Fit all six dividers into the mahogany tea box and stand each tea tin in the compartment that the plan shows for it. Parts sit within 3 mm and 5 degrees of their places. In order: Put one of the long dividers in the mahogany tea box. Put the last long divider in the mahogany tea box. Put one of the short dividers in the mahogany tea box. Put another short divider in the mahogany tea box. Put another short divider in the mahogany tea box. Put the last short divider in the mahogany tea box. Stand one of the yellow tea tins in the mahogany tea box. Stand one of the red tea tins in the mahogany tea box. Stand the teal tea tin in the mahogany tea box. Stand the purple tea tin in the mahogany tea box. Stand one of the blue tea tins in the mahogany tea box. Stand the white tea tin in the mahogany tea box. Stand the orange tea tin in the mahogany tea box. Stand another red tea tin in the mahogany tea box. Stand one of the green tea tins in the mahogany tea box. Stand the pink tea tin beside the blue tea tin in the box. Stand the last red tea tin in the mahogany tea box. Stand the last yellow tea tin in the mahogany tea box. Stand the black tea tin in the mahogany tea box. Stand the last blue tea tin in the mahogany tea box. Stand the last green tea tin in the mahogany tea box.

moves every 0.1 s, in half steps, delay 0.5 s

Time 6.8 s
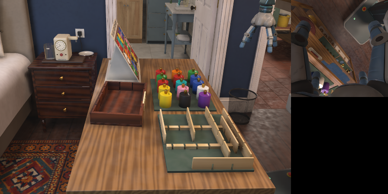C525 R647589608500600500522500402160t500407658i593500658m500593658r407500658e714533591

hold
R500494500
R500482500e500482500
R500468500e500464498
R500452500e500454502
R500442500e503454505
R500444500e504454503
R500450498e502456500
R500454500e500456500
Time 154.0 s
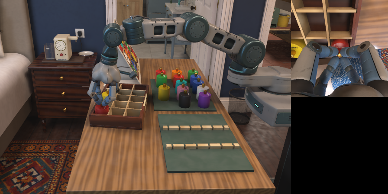C525 R463619500482598502424487436007t500485653i512500651m500512651r489500651e545550515

R575490560500522498500r499500501
R576496562500526496500
R576498562500526496500
R576500562500526498500
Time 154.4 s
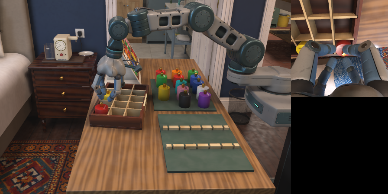C525 R471613506481598503420487441030t500475658i524500657m500524657r476500657e552537520

R576500564500528498500
R576500562500528498500
R575500560500528496500
R576500562500528496500
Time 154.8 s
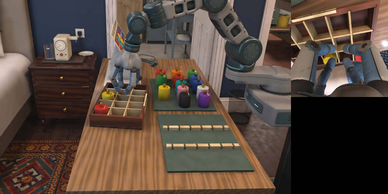C525 R487611519482598506411487456030t500475658i524500657m500524657r475500658e565524530

R574500562500528498500
R574500562500528498500
R574500562500528498500
R576500562500526496500
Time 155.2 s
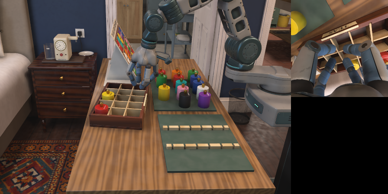C525 R505611534484598509403487478030t500475658i524500657m500524657r475500658e577516538

R576498562500526496500
R574498562500528498500
R571500560500528498500
R563506552500522498500
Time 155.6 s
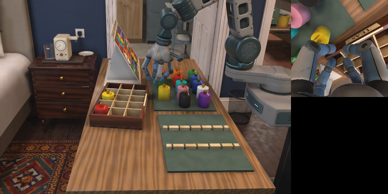C525 R519611546486598512401487496030t500475658i524500657m500524657r475500658e590512545

R555510545500518498500
R543514537500512498500
R533518529500508498500
R525518521500506498500
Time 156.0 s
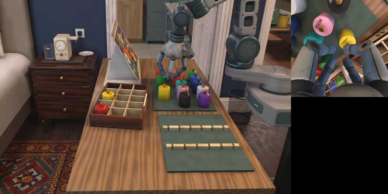C525 R535611559490599514402488516030t500475658i524500657m500524657r475500658e603510550

R516512514
R508506506
hold
hold
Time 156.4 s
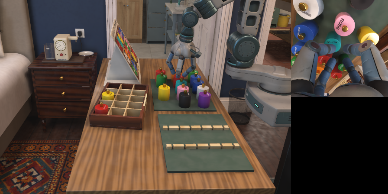C525 R546615568492599514404489526030t500475658i524500657m500524657r475500658e610510553

hold
hold
R500506502
R500514504500496502500
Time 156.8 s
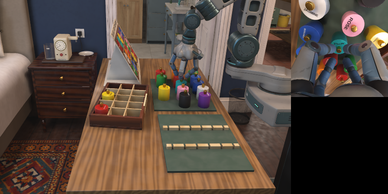C525 R547616569493599514404489527030t500475658i524500657m500524657r475500658e610510553

R498520506
R500522504500496500500
R500520502
R500516500
hold
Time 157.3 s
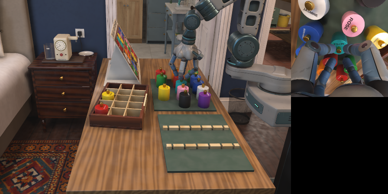C525 R547617569492599514404488526030t500475658i524500657m500524657r475500658e610510553

hold
Rt500504500i496500500m500496500r505500500
Rt500503499i495500498m500494498r507500497
Rt500508497i488500495m500487494r514500494
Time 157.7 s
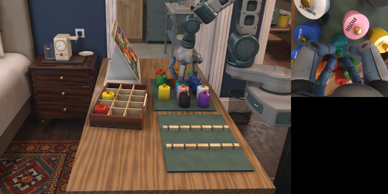C525 R547621570492599514404489524030t500476657i524500657m500524657r475500658e606510554

Rt500511495i483500492m500482491r518500491
hold
R500500500t500504498i492500497m500494498r507500497
Rt500502499i495500498m500498499r504500498
Rm500498499
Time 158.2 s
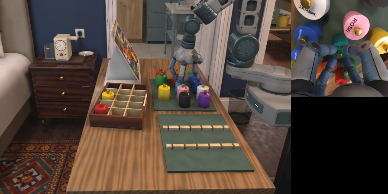C525 R547622570492599514404489524020t500480656i519500655m500519656r481500656e606510554

hold
Rm500497499
hold
hold
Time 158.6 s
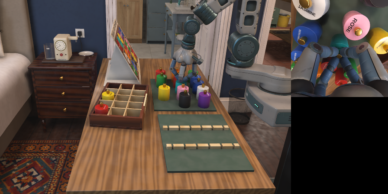C525 R547622570492599514404488524010t500484654i514500654m500513653r486500654e606510554

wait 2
R500494500
R500484500
R500466500
R500448500
R498436498i494500497m500496498r506500497
R494432496t500504499i492500496m500494497r507500497
R486438490500498500500t500505498i490500495m500492496r509500496
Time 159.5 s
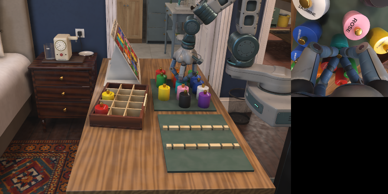C525 R547621570492599514404489524010t500484655i515500654m500513654r486500654e607510554

R476450483500494500500i489500494r510500495
R459468471502488498500t500505497
R445484459502482498500
R435496452500478500500
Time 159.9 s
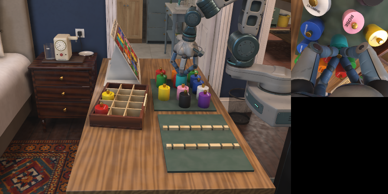C525 R547609570491599514404488524010t500484655i515500654m500513654r486500654e616511553

R431498450500476502500
R431498448500476502500
R431500446500476500500
R429500448500476502500i490499494
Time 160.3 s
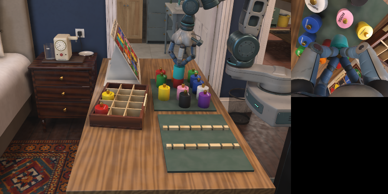C525 R540600565491599514402488518009t500484655i514500654m500512653r487500654e611510551

R429500450500474502500i490499494r510499495
R429500448500474502500i490499494r510499495
R429500448500474502500r510499495
R429498448500474502500r510499495
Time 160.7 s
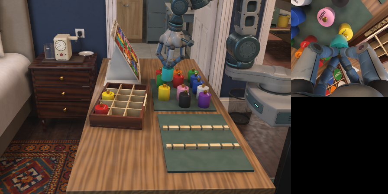C525 R525600554489599512401488501009t500484654i514500654m500512653r487500654e598510548

R429498450500476502500i490499495r510499495
R429498450500476502500i490499494r510499494
R429500450500476502500i490499494r510499494
R429500448500474502500i490499494r510499494
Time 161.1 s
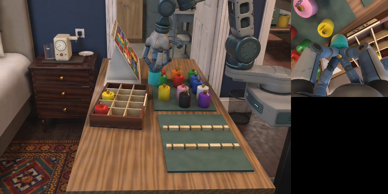C525 R508600541486599510403488480009t500484654i514500654m500512653r487500654e585513542

R429502448500474502500t500504498i490499494r509499494
R431510450500474502500i490499495r510499495
R435520454500474502500i490499495r510499495
R441530459500476502500i490499495r510499495
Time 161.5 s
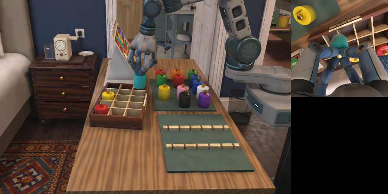C525 R494600532485599508407489464009t500484654i514500654m500512653r487500654e572519536

R445536467500478502500i490499494r510499494
R450530481498486504500i489499494r510499494
R456518493498494502500i489499494r510499494
R466508503500498502500i490499494r510499495
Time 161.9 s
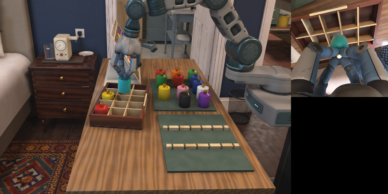C525 R479601521484599505416489447009t500484654i514500654m500512653r487500654e559529529

R476504503i490499494r510499495
R486500500i490499494r510499495
Ri490499494r510499494
R500500500i490499494r510499494
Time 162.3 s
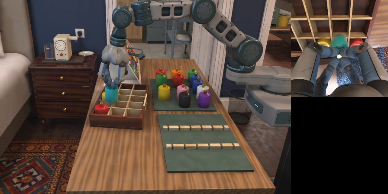C525 R467608515483599502424488436009t500484654i514500654m500512653r487500654e549540526

Ri490499494r510499494
Ri490499494r510499494
Ri490499494r510499494
Ri490499494r510499494
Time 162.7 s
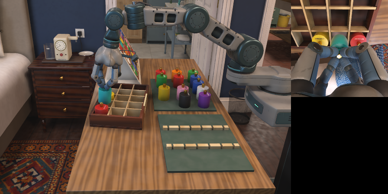C525 R464609515482598502424488436009t500484654i514500654m500512653r487500654e546545524

R496502500500500496500i490499494r510499494
R496506500500500490500i490499494r510499494
R498510498i490498495r510498495
R502510498i490498495r510498495
R502508502i490498495r510498495
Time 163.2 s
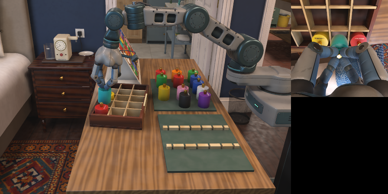C525 R464609515482598502424488436009t500484654i514500654m500512653r487500654e546544524

R500510502i489498494r510498494
R500512498i489498494r510498494
R502510500i489498494r510498494
R500508502i489498494r510498494
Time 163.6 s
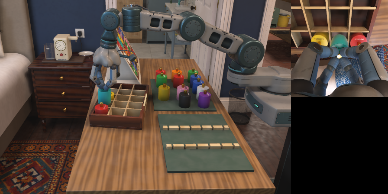C525 R463610515487599502424491436009t500484654i514500654m500512653r487500654e543551522

R498510500i489498494r510498494
R498510498i489498494r510498494
R500510500500500498500i489498494r510498494
R500510502i489498494r510498494
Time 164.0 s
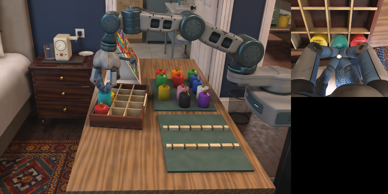C525 R463613515487599502424491436009t500484654i514500654m500512653r487500654e543550523

R500512500i489498494r510498494
R500510500i489498494r510498494
R500508500i489498494r510498494
R500510500i489498494r510498495
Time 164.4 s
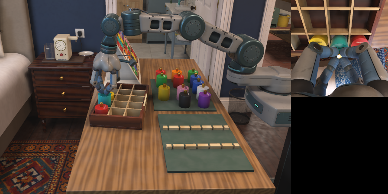C525 R463615515487599502424491436009t500484654i514500654m500512653r487500653e543552523

R500510500i489498494r510498495
R500510500i489498494r510498495
R500510500i489498494r510498494
R500510500i489498494r510498494
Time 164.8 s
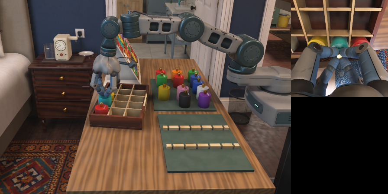C525 R463617515487599502423492436009t500484654i514500654m500512653r487500653e543552523

R500510500i489498494r510498494
Ri489498494r510498494
Ri489498494r510498495
Rt500504499i489498494r510498495
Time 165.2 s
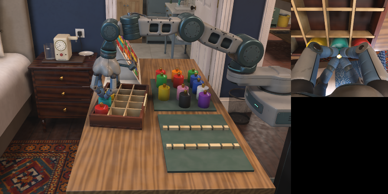C525 R463619515487599502424492436009t500484654i514500654m500512653r487500654e542552524

Ri489498494r510498495
Rt500503499i492498496m500494497r508498496
Rt500501499i497499499m500498499r503499499
Rt500499499i501500500m500501500r499500500
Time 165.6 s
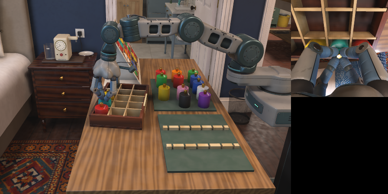C525 R463621515488599502424492436009t500484654i514500654m500512653r487500653e542553524

Rt500497500i503500500m500503500r497500500
Rt500496500i504500500m500504500r496500500
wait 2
Rt500499500i502500500m500503500r497500500
Rt500497502i505500502m500506503r495500502
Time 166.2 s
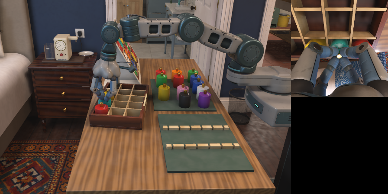C525 R463621515487599502424492436012t500483655i516500654m500514654r485500654e542553524

Rt500495502i506500502m500507503r493500502
R500498502i506500503m500507503r494500503
R500496500t500497501r495500502
R500492500t500498501m500503501
R502488500
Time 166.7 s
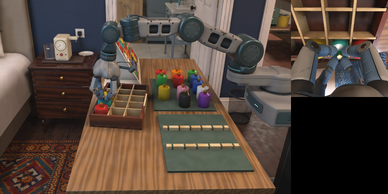C525 R463621515487599502424492436019t500479655i519500654m500518654r481500654e542553524

R504482500i501500500
R512474502m500501500
R522468503
R544470509
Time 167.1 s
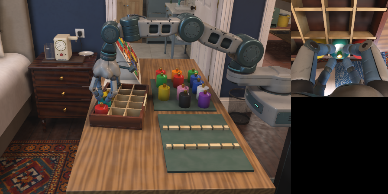C525 R463620515487599502424492436031t500475657i525500657m500525657r475500657e542552524

R568478514500498498500e555418537
R586484518
R595488522498498498500
R596494518498496498500
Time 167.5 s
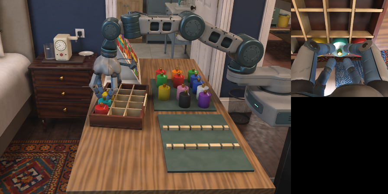C525 R465616515487599502424491436033t500474658i526500657m500526657r474500657e545547525

R596498518
R597500520500496496500
R597500522500496496500
R597500520500496496500
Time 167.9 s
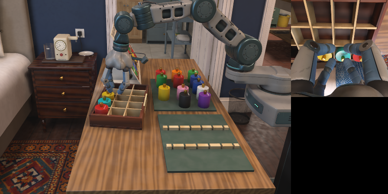C525 R479612518487599502424491435034t500474658i526500657m500526657r474500657e559529532

R597500520500496496500
R596500518500496498500
R596500518500496498500
R597500520500496496500
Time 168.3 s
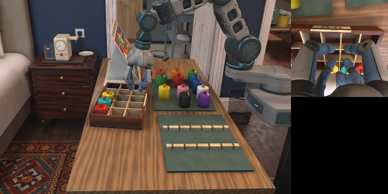C525 R500611522487599501426491433034t500474658i526500657m500526657r474500657e575518539

R597500520
R597500520500498496500
R597500520500496496500
R594500518e575502556
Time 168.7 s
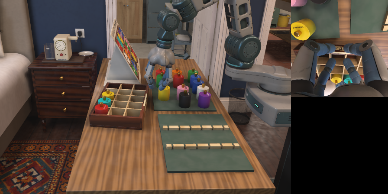C525 R521611526487599500428491431034t500474658i526500657m500526657r474500657e592512545

R592500518500496498500e566506568
R582504518e554506565
R568510514500498496500
R552516511500498496500
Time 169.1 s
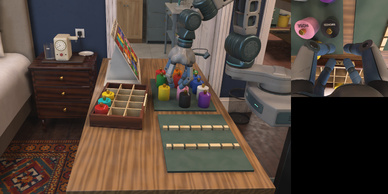C525 R542611530488599500430492429034t500474658i526500657m500526657r474500657e610510553

R540518507
R532514507
R522510503
R512506502
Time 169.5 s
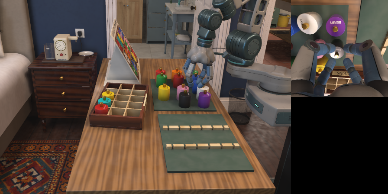C525 R562612534489599500431492428034t500474658i526500657m500526657r474500657e622511567

hold
hold
hold
R498506500
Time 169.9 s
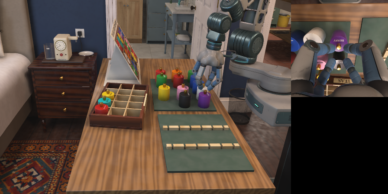C525 R568615535489599500432492427034t500474658i526500657m500526657r474500657e623511572

R496514500
R496520498
R498524500
R498522500
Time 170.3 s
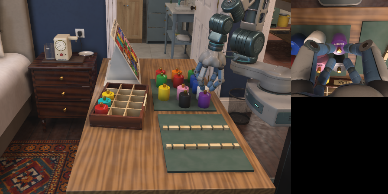C525 R569616536490599500432493427034t500474658i526500657m500526657r474500657e623511572

R498516500
R500508500
R500506500t500504500i495500500m500496500r505500500
Ri498500500
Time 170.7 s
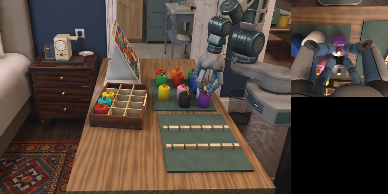C525 R569620535490599500432493427034t500474658i526500657m500526657r474500657e620510569

Ri501500500m500491500
Rt500503501i501500500m500496500r505500500
Rt500508501m500496500r505500500
Rt500503501m500495500r505500500
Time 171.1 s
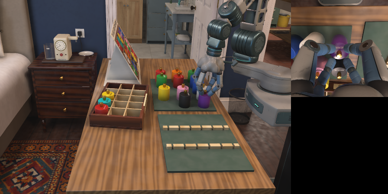C525 R569622536490600500432493427032t500475657i526500657m500526657r474500657e619510568

Rt500504501r505500500
Rt500498500m500495500r504500500
Rt500502499i495500498m500498498r503500498
Rt500506497i488500495m500492495r509500495
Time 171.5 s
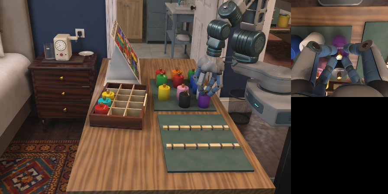C525 R569622536490600500432493427017t500484657i527500658m500519657r481500657e619510568

Rt500511495i482500492m500486492r515500491
Ri480500491m500486492
hold
hold
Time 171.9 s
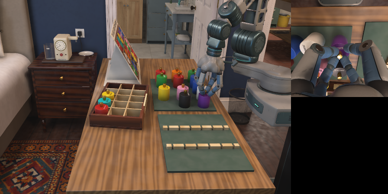C525 R569622536490600500432493427012t500484657i526500658m500515657r485500657e619510568

hold
hold
R498494500
R498482500
R500464500
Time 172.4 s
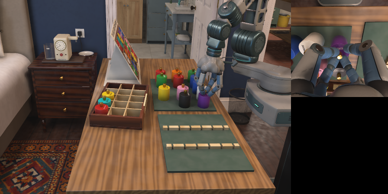C525 R569622535490600499432493427008t500486656i526500657m500514656r487500656e619510568

R500448500t500506497i499500500m500492496r508500496
R498436500i499500499m500491495
R494434500t500508496i497500498m500489494r510500494
R484440500t500509495i494500496m500487493r512500493
R470450503i493500496r513500492
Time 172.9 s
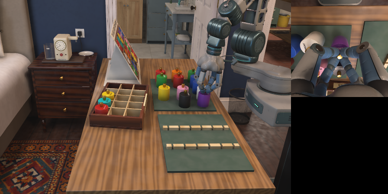C525 R568618535490599499432493427008t500486656i515500653m500514656r487500656e621510570

R450468505r513500493
R432484506500502500500
R420494508500504500500
R414498508e435500472
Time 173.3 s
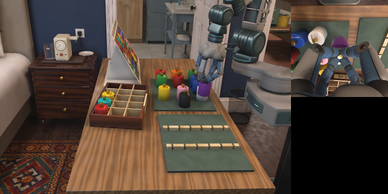C525 R567605536490599499432492427008t500486656i515500653m500514656r487500656e627511575

R410498508502504502500
R410500510500504502500
R406500506500504502500
R408502508
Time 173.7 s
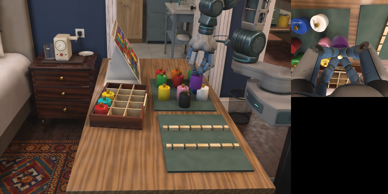C525 R554600537490600499431493428008t500487656i515500653m500514656r487500656e620510569

R412500510500504502500
R412500508
R412500506500504502500
R412500508
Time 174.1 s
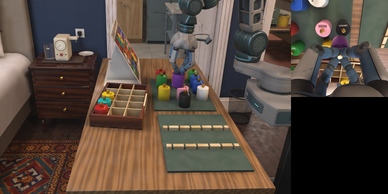C525 R534600539491600500429493430008t500487656i515500653m500514656r487500656e604512563

R412500508500504502500
R410500508
R408500506500504502500
R408502508
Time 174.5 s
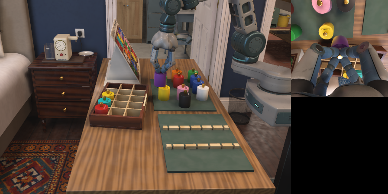C525 R515600541491600500427493432008t500487656i515500653m500514656r487500656e589516559

R412510508500504502500m499487493r512500494
R418520508m499487493
R426530506500504502500m499487493
R434536506m499487493
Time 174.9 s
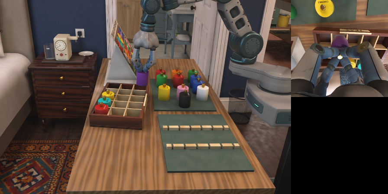C525 R496600543491600500426493434008t500487656i515500653m500514656r487500656e572524555

R442530503i493500497m498487493
R450518503m498487493
R462510501m498487493
R474506501i493500496m498487493
